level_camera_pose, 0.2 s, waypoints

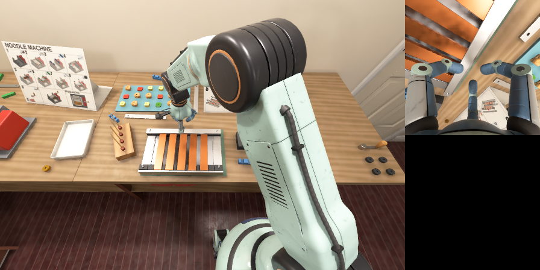R -88 607 449, -1 100 5, 1 -5 100, 34, tips 0 -27 132, 20 13 132, -20 13 132. Base. Head 0 57. Camera 696, 0 84 54, 100 0 0
R478652362499600505501495600034t500500500i500500500m500500500 B500500500 E500500

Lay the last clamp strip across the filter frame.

R478650362499600505501495600035t500501500i502500501m498500501
